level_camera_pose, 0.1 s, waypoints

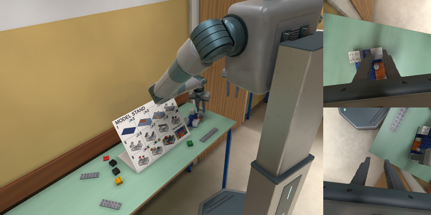R 380 645 1152, 0 100 0, -90 0 44, 39. L 208 799 1243, 12 96 24, 90 0 -44, 30. Base. Camera 853, -4 52 85, 100 8 0
R595661538500600500410500544039 L552700561512596524590500456030 B500500500

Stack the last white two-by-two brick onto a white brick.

R595661538500600500411500545039 L552699561513596525589500455020
